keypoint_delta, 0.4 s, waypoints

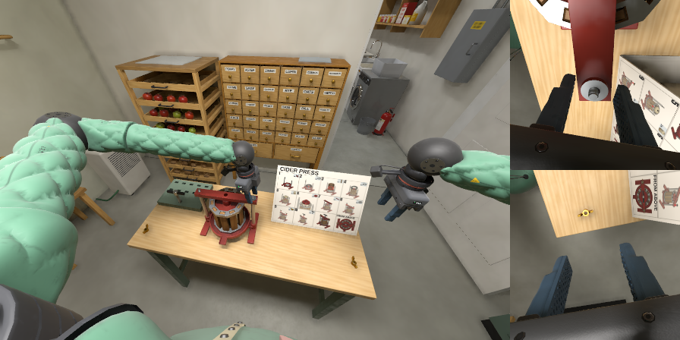R 410 450 313, 0 100 0, 17 0 99, 50. L -13 549 447, 16 98 -7, 40 0 91, 40. Camera 802, 0 67 74, 100 0 0

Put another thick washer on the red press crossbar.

R500500500500500500500500500 L484465516496501498500501506
